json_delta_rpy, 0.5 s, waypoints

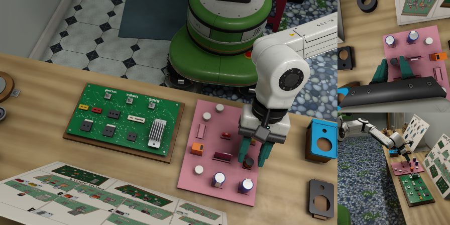R 850 42 835, 46 -4 -89, -9 -100 0, 34. Camera 1109 -104 1499, -46 -8 -89, -15 99 -1

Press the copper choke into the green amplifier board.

{"arm": {"position": {"x": -0.1, "y": 0.1, "z": -17.7}, "rotation": {"roll": 0.0, "pitch": -0.1, "yaw": 0.0}, "grip": 0.00}}
